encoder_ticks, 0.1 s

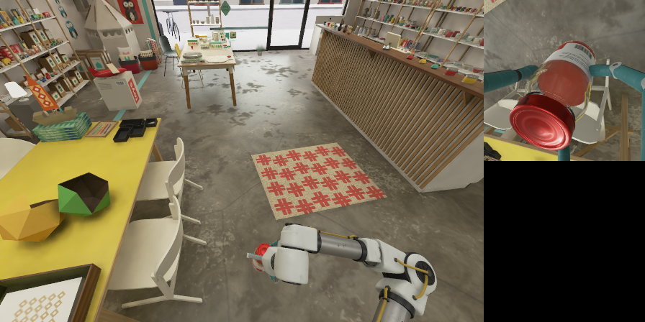R joints 103 56 -69 132 -94 94 120, 455 -123 978, 41 11 -90, -67 71 -22, 70, tips 0 -44 198, 38 20 199, -32 18 199. Torso joints 240. Base. Head -7 43. Camera 182 -9 1768, 72 -9 -69, -12 -99 0
3221,2681,1259,3554,982,3119,3414,70,0,-44,198,38,20,199,-32,18,199,240,0,0,2048,1969,2542

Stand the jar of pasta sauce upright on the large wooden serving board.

3219,2691,1262,3555,986,3117,3407,55,1,-3,188,-7,-17,179,1,-13,185,240,37,-20,2049,1969,2543
